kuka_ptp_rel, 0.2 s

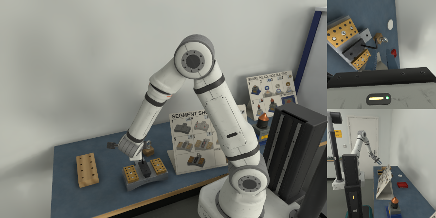R joints 40 23 131 -81 50 52, 275 -403 197, -36 -69 -63, -23 -59 77, 22. Torso joints 588. Base. Camera 543 343 806, -41 -78 -47, -88 47 0

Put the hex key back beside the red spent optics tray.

PTP_REL {A1 -1.98, A2 1.89, A3 1.04, A4 -3.22, A5 3.48, A6 5.71}
